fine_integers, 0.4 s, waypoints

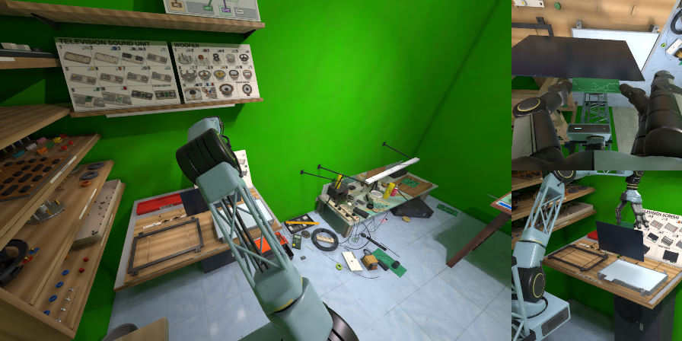R 794 23 311, -26 -2 -97, -1 -100 2, 83, tips 0 -55 176, 30 105 172, 0 51 178, -30 96 176. Base. Camera 22 168 839, 77 -34 -54, -40 -91 0
79446,2329,31143,30970,-119,-4108,8292,0,-5547,17564,3034,10516,17214,0,5075,17776,-3034,9553,17628,0,0,0

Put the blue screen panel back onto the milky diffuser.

79544,-11195,29302,30969,12,-4088,6802,0,-2534,17082,3034,10871,16949,0,642,16629,-3034,9623,17573,0,0,-1
